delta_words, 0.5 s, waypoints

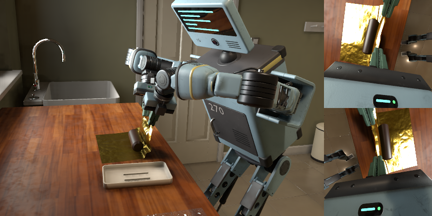R -52 385 1198, -6 89 -45, -95 -19 -26, 2. L -25 386 1094, -28 89 36, 95 20 26, 2. Camera 495, 1 29 96, 100 -4 0

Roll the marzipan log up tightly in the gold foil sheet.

R up 2 tipaway 0 open 2 L up 2 tipaway 1 tipright 1 open 2
